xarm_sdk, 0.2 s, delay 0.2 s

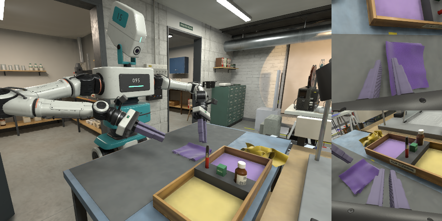R 454 -109 130, 65 62 -43, 57 -78 -27, 11. L 487 161 44, 36 -44 -82, 0 -88 47, 23. Base. Camera 892 -532 364, -68 70 -20, 72 70 -1
right.set_servo_cartesian([454.3, -109.4, 130.3, -147.7, -59.5, 7.4])
right.set_gripper_position(74)
left.set_servo_cartesian([486.6, 160.6, 44.2, 150.1, -18.3, 10.5])
left.set_gripper_position(153)
base.move(0.0, 0.0, 0.0)

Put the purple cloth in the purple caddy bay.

right.set_servo_cartesian([474.6, -121.0, 147.8, -171.9, -68.6, 28.7])
left.set_servo_cartesian([482.9, 153.3, 37.8, 146.3, -20.1, 12.7])
base.move(-0.1, 0.0, 0.0)
